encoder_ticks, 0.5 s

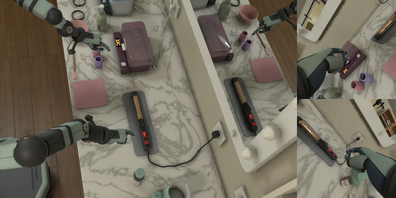R joints 123 16 31 96 28 19 -14, 624 -153 158, 18 0 -98, 98 0 18, 0, tips 28 66 79, 24 92 102, 5 33 54, -8 31 50. L joints 122 51 43 102 32 20 -46, 598 292 172, 18 0 -98, -98 0 -18, 0, tips 27 -65 79, 24 -92 102, 4 -34 54, -8 -32 49. Torso joints 730. Camera 460 -652 1461, 21 44 -87, 97 -22 12
3450,2231,2399,3144,2364,2268,1894,0,28,66,79,24,92,102,5,33,54,-8,31,50,3436,2627,2535,3206,2416,2274,1529,0,27,-65,79,24,-92,102,4,-34,54,-8,-32,49,730

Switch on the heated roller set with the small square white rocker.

3464,2234,2402,3165,2373,2271,1903,0,28,66,79,24,92,102,5,33,54,-8,32,50,3453,2638,2532,3227,2431,2276,1534,0,27,-65,79,24,-93,102,4,-34,54,-8,-32,49,730
